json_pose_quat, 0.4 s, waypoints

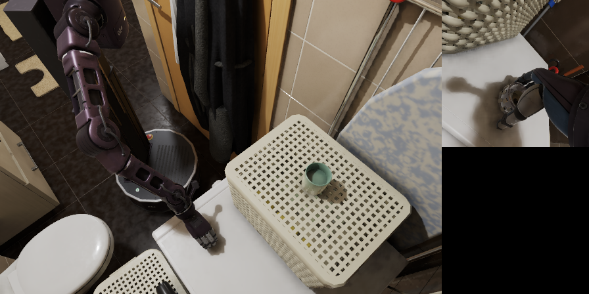R 421 -571 22, 5 -5 -100, 75 -66 7, 81, tips 13 -7 104, 18 84 105, 3 88 106, -11 86 102, -23 85 87. Camera 536 -828 1011, -7 51 -86, 100 7 -4
{"arm": {"position": [0.421, -0.571, 0.022], "rotation": [0.033, 0.912, 0.409, 0.014], "gripper": 0.081, "thumb": [0.013, -0.007, 0.104], "index": [0.018, 0.084, 0.105], "middle": [0.003, 0.088, 0.106], "ring": [-0.011, 0.086, 0.102], "little": [-0.023, 0.085, 0.087]}}

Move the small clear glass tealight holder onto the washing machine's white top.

{"arm": {"position": [0.421, -0.570, 0.028], "thumb": [0.013, -0.010, 0.103], "index": [0.018, 0.089, 0.104], "middle": [0.003, 0.091, 0.105], "ring": [-0.011, 0.090, 0.102], "little": [-0.023, 0.088, 0.085]}}
